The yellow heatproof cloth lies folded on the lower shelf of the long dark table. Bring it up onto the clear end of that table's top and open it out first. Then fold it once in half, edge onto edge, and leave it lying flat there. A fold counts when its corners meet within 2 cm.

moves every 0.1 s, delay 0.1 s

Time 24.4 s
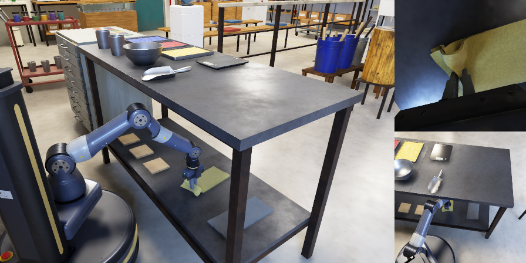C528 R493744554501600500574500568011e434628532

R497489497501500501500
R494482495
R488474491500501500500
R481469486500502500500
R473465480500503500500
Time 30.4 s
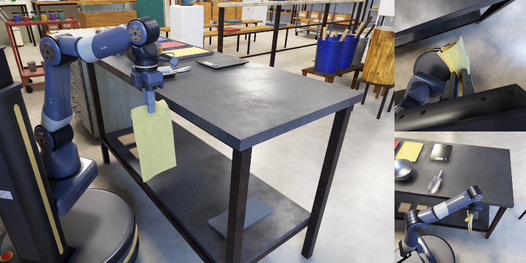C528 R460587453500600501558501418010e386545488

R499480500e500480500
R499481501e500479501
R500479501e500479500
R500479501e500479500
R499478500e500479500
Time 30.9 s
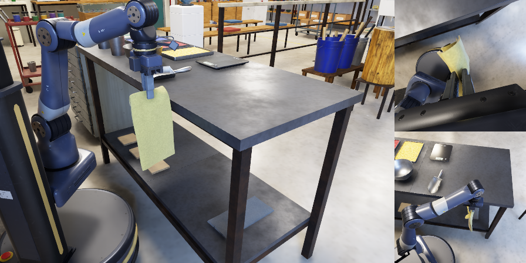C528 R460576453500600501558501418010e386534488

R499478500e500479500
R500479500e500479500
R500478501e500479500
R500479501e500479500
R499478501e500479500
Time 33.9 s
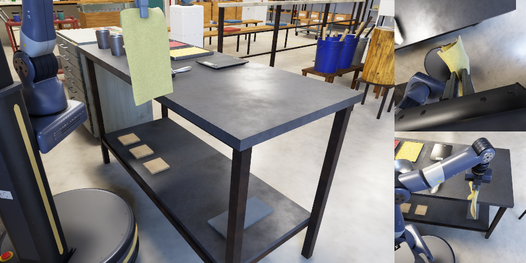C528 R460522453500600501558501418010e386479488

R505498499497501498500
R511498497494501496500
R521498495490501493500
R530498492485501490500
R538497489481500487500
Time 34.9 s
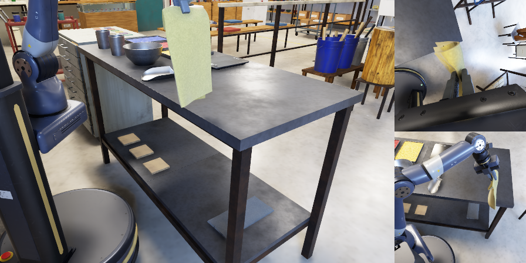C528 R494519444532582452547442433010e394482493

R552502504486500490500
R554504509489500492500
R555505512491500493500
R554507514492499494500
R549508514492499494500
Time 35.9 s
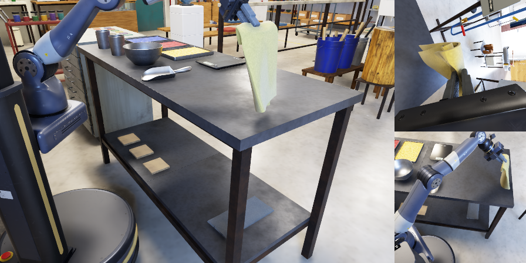C528 R535532459543565437537424447010e427507500

R474523535513499509500
R473524536515500511500
R473527537517500512500
R473530536519500513500
R474532534520500514500
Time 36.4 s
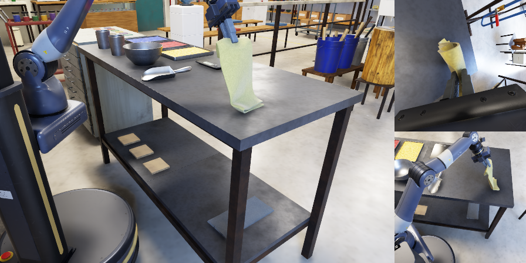C528 R522547479528587459550450429009e421500503

R476533533520500515500
R476533532521500515500
R477533531522500515500
R478531529522500515500
R479530528522500516500
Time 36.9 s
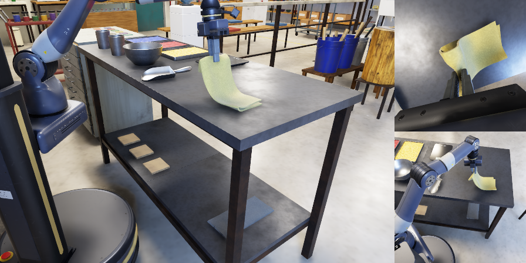C528 R510565496503600495557494418009e423503501

R479527527522500516500
R481525525521500515500
R485522519518500512500
R489519513515500510500
R494517507511500507500
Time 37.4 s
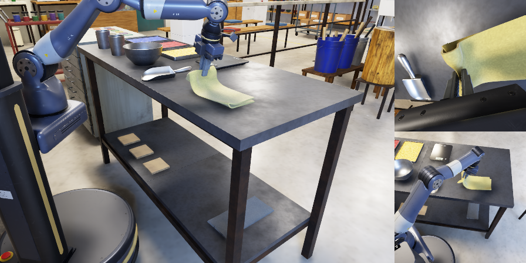C528 R501578508479593529553536423008e430511497

R500515500506500504500
R502514496503500502500
R503512494
R502508495
R501505497
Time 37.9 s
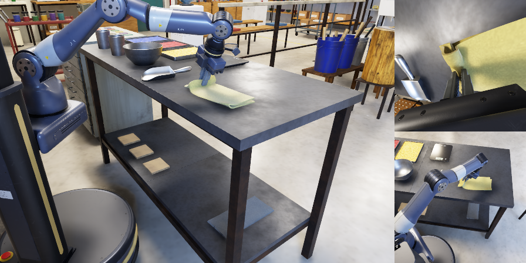C528 R502585506476591534551542425008e434517495

hold
hold
hold
R499500501500499500536
hold
R498500502
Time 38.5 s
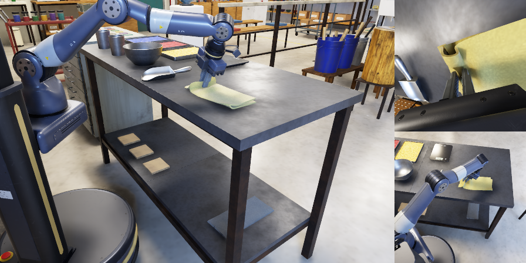C528 R502586506475591534552542426020e434518495

R497499503
R496500504499500499500
R495501505
R494502508498500498500
R493501510497500497500
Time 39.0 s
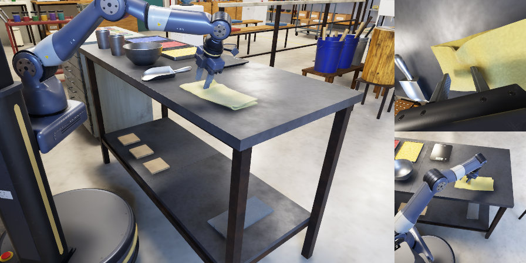C528 R501585508477592532553539425044e432514496

R492496510495499497500
R492490509493500496500
R494482508492500494500
R496478505491500493500
R497479503492500494500
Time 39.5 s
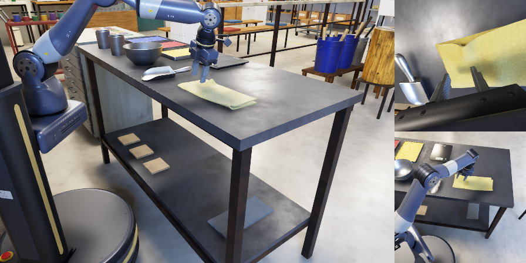C528 R498579512486597519556524421044e424503502

R498484501494500496500
R499491500
R499497501499500499500
hold
R499499500
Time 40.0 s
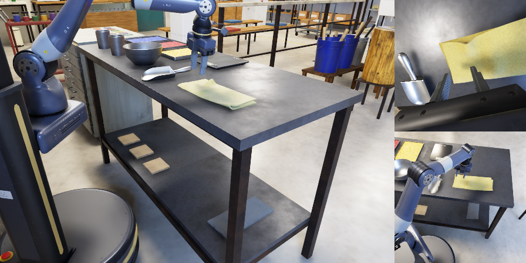C528 R498575513490599514557517420044e420500504

hold
hold
hold
R499499499
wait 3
R503499498500500499500
R510500495500500497500
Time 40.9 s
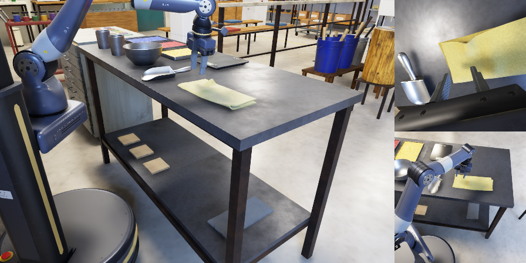C528 R498575512490599514557517420044e421500503

R519501490500501493500
R527501485501501490500
R535501481501501488500
R539501479500501487500
R537501480500501488500
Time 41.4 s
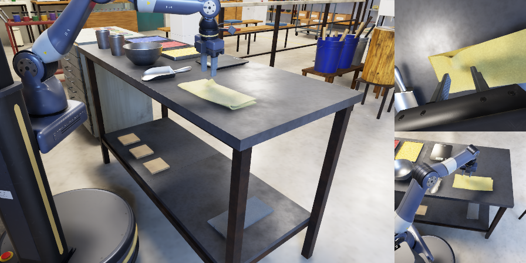C528 R512575505506599515558508419044e426506499

R531500483501501489500
R522500489501500492500
R513500493500500495500
R506499497
R501499499
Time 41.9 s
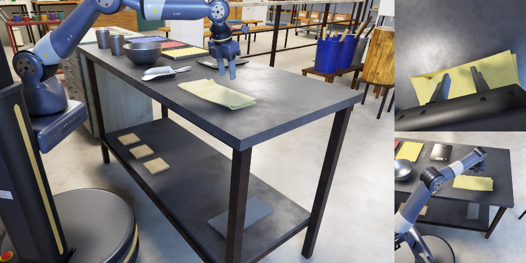C528 R525576497520597515558501419044e429511496

hold
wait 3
R499499501
R498499502
hold
hold
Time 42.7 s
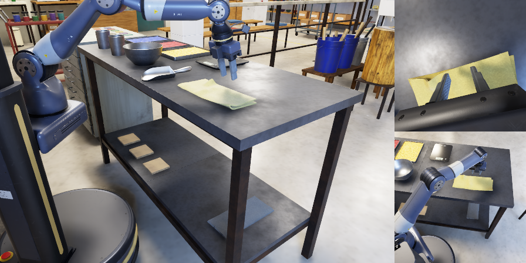C528 R525576498521597515558500419044e429511496

hold
R500502501
R501507502
R501512502500499499500
R501515503
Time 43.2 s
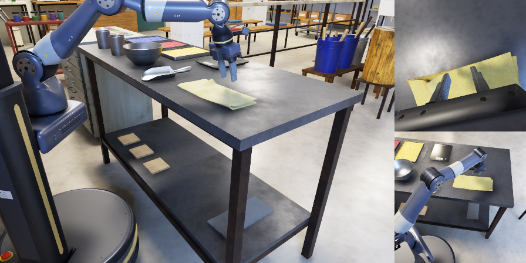C528 R526579498521597515559500419044e430511497

R501516503500499500500
R501515502
R500510500
R499506500
hold
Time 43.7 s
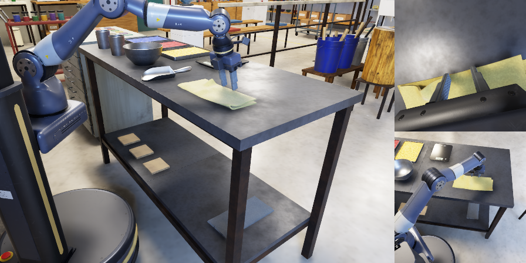C528 R527586499521597515559500419044e431514497

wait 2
R499500500
R499503500
R499504501
R499505501
R499505500
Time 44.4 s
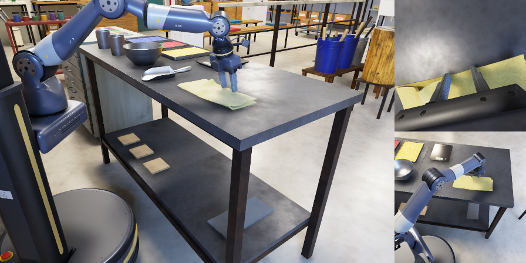C528 R526587499521597516559500419044e432514497

R499498500
hold
hold
hold
hold
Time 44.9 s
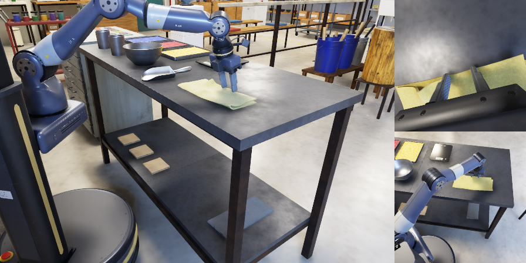C528 R526587499521597516559500419044e432514497

hold
R499500500500500499490
R499501500500500499490
R500501500500500500490
R500501501500500500490
R499501501500500500490
R499502500500500500490
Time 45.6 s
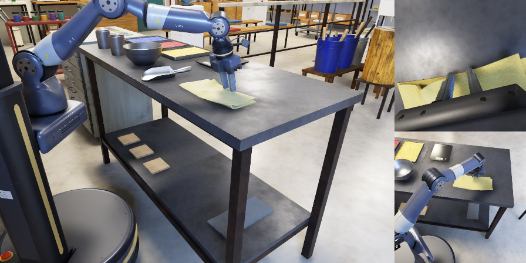C528 R527587499522596516559500419023e431514497

R499502500500500500490
R499503501500500501491
R499502501500500501493
R499502501500500500494
R500502500500500500494
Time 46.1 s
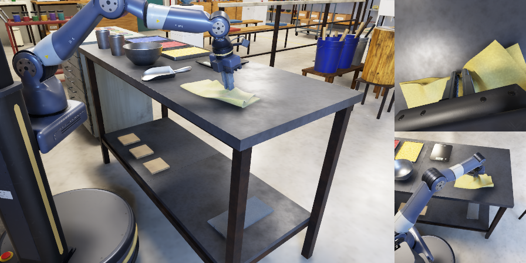C528 R526587499521596516559500419010e431514497

R500502500499500500495
R499502500499500500495
R499502501500500500495
hold
hold
hold
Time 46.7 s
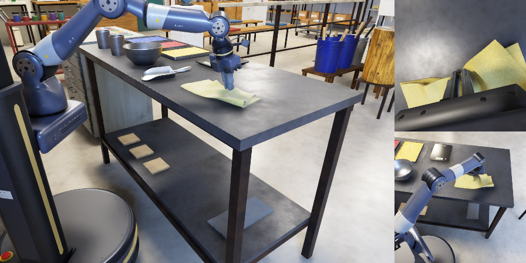C528 R526587499521597515559500419009e432514497

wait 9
R499499500
R499497500
R498492499500499500500
R497487499
R497484499
R497485499
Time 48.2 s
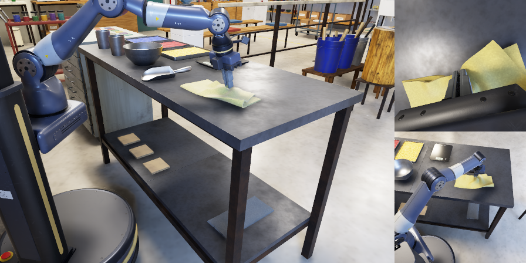C528 R526583498521597516560500420004e430512497

R497488499
R498492500
R499496500500499500490
hold
hold
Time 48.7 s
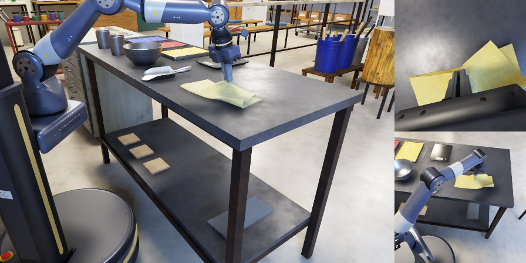C528 R525579498521597516560500420004e430511496

hold
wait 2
R496496498500500499500
R491493495501501498500
R485488491502501497500
R480485487503501496500
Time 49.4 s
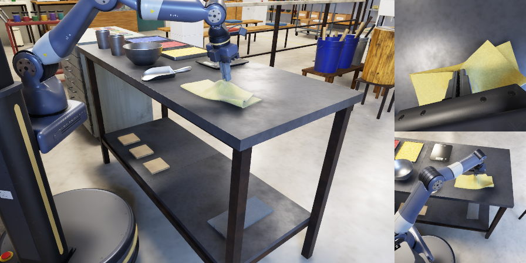C528 R522577496523596517559500420004e425506495

R474484482504501494500
R470486480506501492500
R468490478508501490500
R467496477508500489500
R468502477508500489500
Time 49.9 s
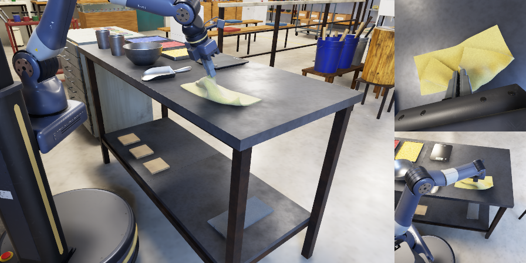C528 R506571485539588528558500418004e407490489

R469507478508500489500
R469513478507500490500
R471518479506500491500
R475519482505500492500
R478517486505499494500
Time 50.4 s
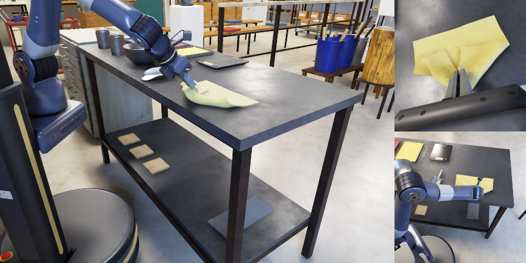C528 R490579473555575538557500418004e397485482

R484512490503499496500
R491508494501500497500
R496504498
hold
R499499500500500500500
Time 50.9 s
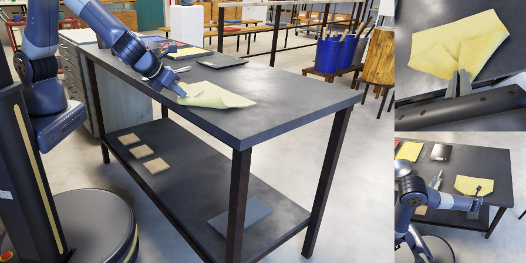C528 R485582470558571540557500418004e396486479

hold
R500500501500500500540
R500500501500500500540
R500500501500500500540
R500499501500500500540
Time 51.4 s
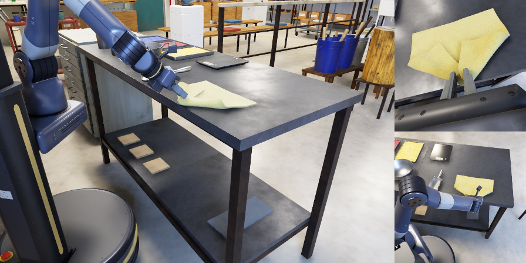C528 R485582470558571541557500418024e396486479

R500499501500500500540
R499499500500500500540
R499500500500500500540
R500500501500500500539
hold
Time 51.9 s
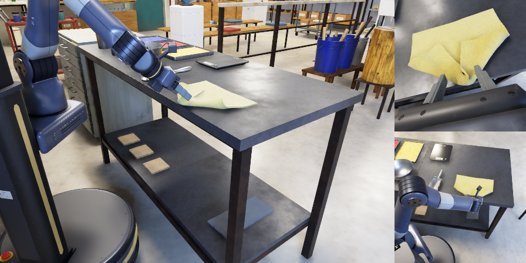C528 R485583470558571541557500418069e396486479

hold
hold
hold
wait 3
R499497500
R500494500499500502500
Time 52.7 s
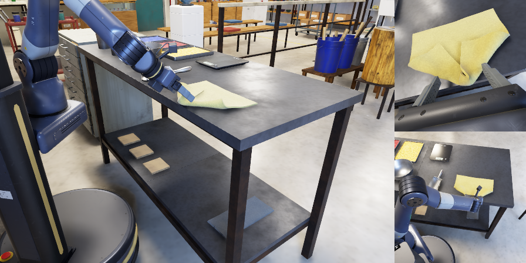C528 R485582470558571541557500418090e396486479

R502488503496499505500
R506483506494499508500
R513481510492500511500
R521483516491501512500
R529490522491500512500
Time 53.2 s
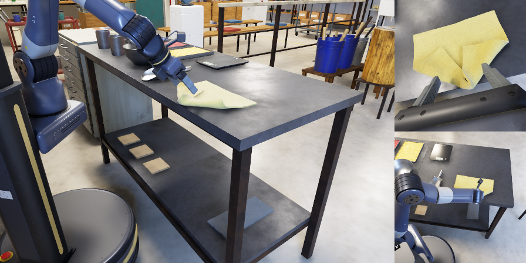C528 R490575473547582533558500419090e397485485

R535497527492500511500
R538502529493500510500
R539503530493500509500
R536502527494501508500
R532501524494501508500
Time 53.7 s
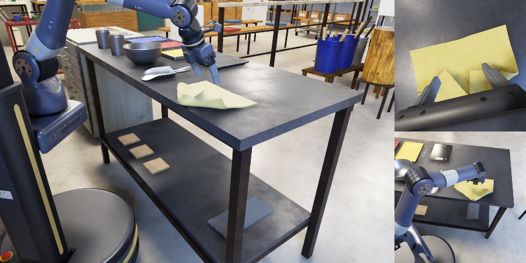C528 R510574488529593521558500419090e416496492

R523501518496500506500
R515501512498500503500
R507499506499500501500
R502499503
hold
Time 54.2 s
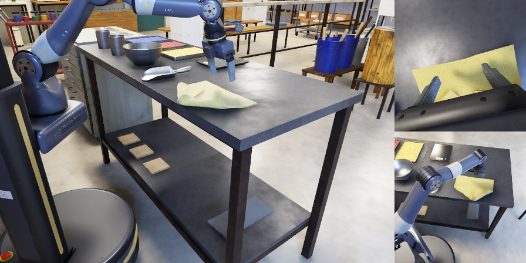C528 R520575495521597515558501418090e425505495

hold
R499502500
R499506500500501500500
R499511500499502500500
R499514500499502499500
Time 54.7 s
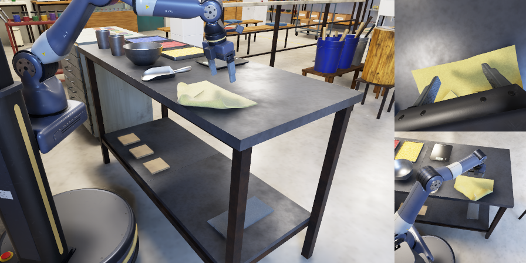C528 R520577494521597515557501418090e425505495

R499516499500502499500
R499517499500502500500
R499514500
R499511501
R499506500
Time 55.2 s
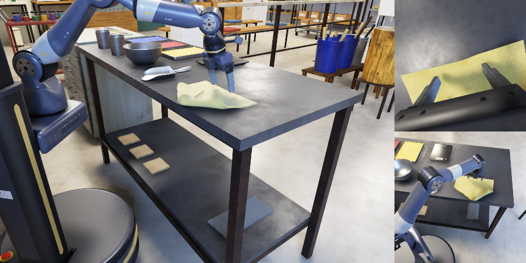C528 R520585494522597514554500416090e426507495

R499503500
R499501500
hold
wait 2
R499500500
R499501500
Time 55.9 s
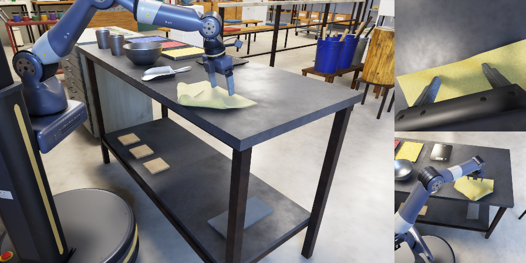C528 R520587494522597514554500416090e426507495

R499502500
R500503500
R500504501
R499503501
R499499500
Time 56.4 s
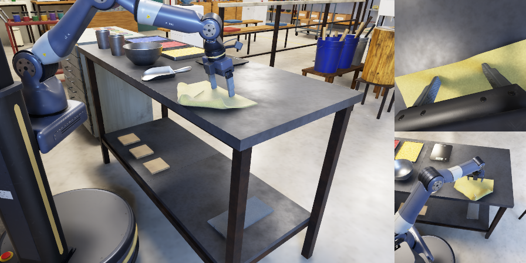C528 R520588494522597514554500416090e427507495

hold
hold
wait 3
R498500500
R495500499
R491501496
